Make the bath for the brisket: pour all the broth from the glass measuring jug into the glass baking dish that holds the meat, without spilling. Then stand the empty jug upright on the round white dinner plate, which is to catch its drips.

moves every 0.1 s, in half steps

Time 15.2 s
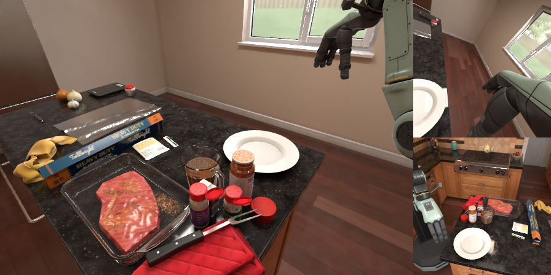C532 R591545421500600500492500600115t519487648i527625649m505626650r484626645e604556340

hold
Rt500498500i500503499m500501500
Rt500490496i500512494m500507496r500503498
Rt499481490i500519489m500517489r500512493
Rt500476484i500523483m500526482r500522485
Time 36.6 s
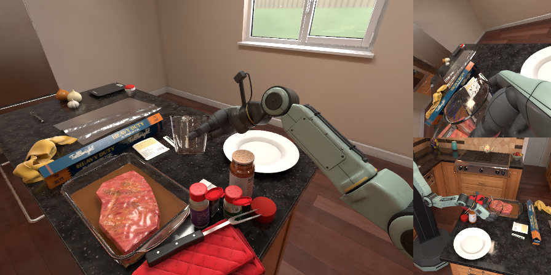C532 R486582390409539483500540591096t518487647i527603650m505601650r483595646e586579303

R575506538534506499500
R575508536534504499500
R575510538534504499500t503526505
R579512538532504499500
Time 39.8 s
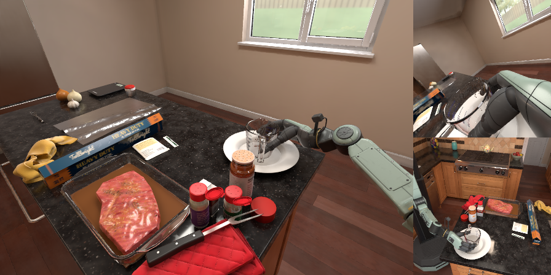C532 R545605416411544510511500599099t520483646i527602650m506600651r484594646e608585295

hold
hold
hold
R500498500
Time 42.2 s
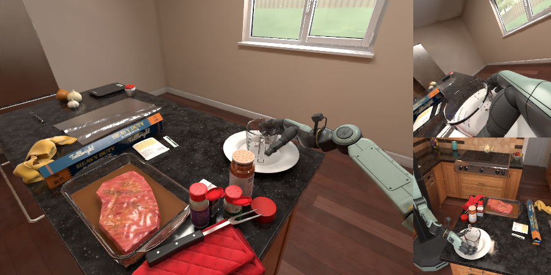C532 R544605416411544510511500599115t519464635i527637642m505637643r483639638e608585295

Rt500502501
Rt500503501
Rt500504502
Rt500504502
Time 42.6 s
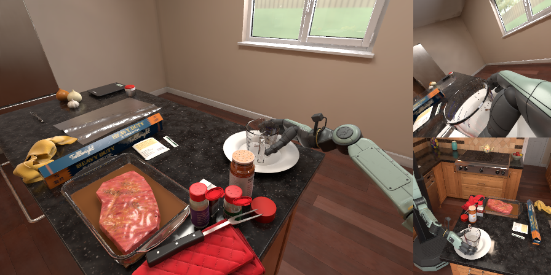C532 R544605416411544510511500599115t520469637i527637642m505637643r483639638e608585295

Rt500503501
Rt500503501
Rt500502501
Rt501502502
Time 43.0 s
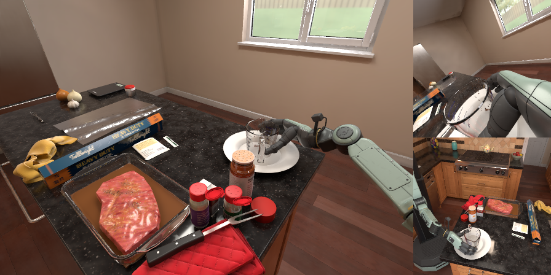C532 R544605416411544510511500599115t519472638i527637642m505637643r483639638e608585295

Rt502502502
Rt503502501
Rt499502501
hold
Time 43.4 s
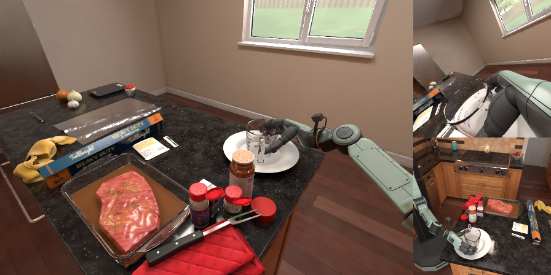C532 R544605416411544510511500599115t522474640i527637642m505637643r483639638e608585295

hold
R510498500
R522492499
R538478501
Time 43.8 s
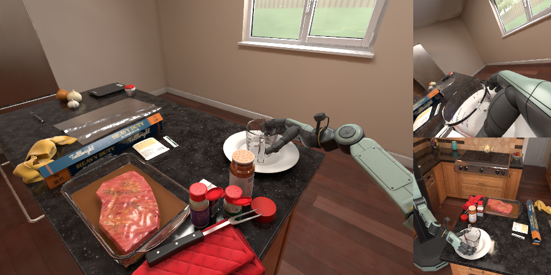C532 R547605416411544510511500599115t519475641i527637642m505637643r483639638e609586295

R552462502
R564446502
R564432502
R556422502
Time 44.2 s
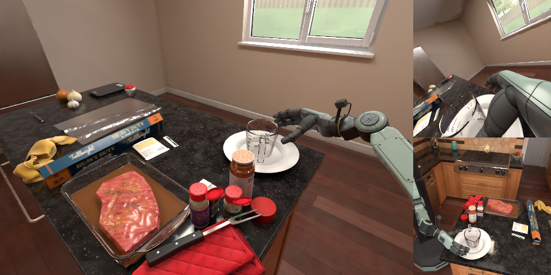C532 R560593417411544511512500599115t519475641i527637642m505637643r483639638e612585295

R544420501500498500500
R532428501
R520440503
R510458502
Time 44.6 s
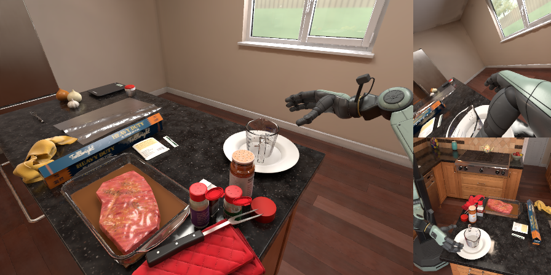C532 R567578417411544510511500599115t519475641i527637642m505637643r483639638e614584299

R506474500
R502488500
hold
hold
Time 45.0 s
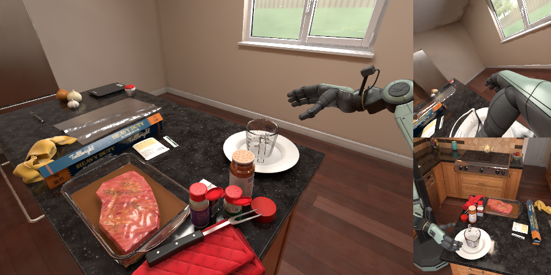C532 R568574417411544510511500599115t519475641i527637642m505637643r483639638e615584301

hold
hold
hold
hold
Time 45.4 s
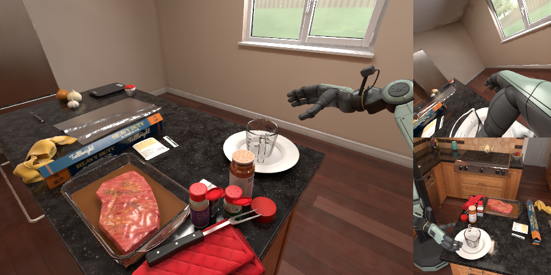C532 R568574417411544510511500599115t519475641i527637642m505637643r483639638e615584301

hold
hold
hold
R498500500
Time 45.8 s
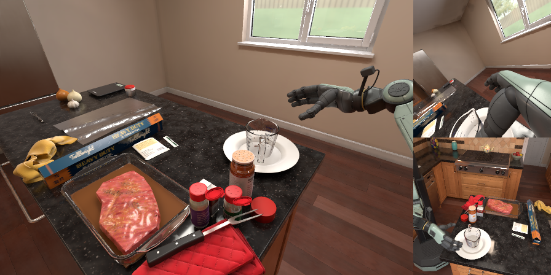C532 R568574417411544510511500599115t519475641i527637642m505637643r483639638e615584301

hold
R500500500
hold
hold
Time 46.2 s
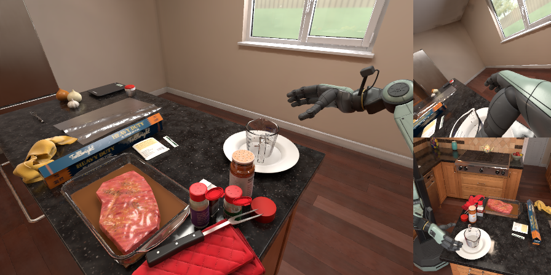C532 R568575417411544510511500599115t519475641i527637642m505637643r483639638e614584301

hold
hold
hold
hold
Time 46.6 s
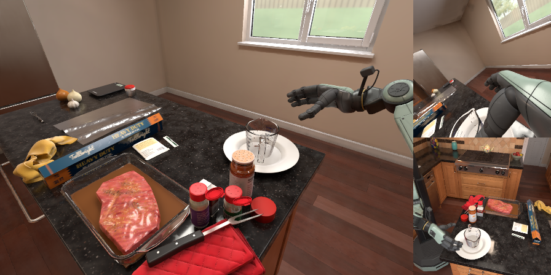C532 R568575417411544510511500599115t519475641i527637642m505637643r483639638e614584301

hold
hold
hold
hold
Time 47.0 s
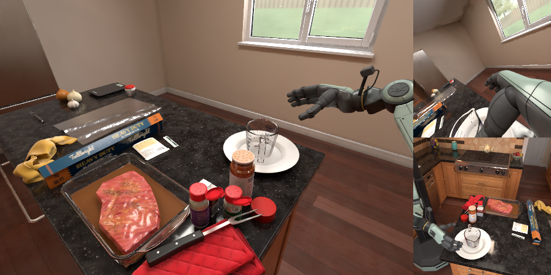C532 R568575417411544510511500599115t519475641i527637642m505637643r483639638e614584301

done
